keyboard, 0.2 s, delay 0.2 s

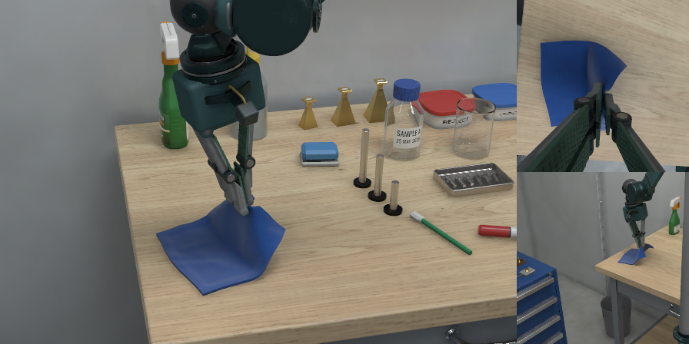R -28 634 1121, 15 99 8, 88 -17 44, 3. Camera 734, 0 47 88, 100 0 0

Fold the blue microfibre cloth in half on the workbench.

> a6 s3 x3
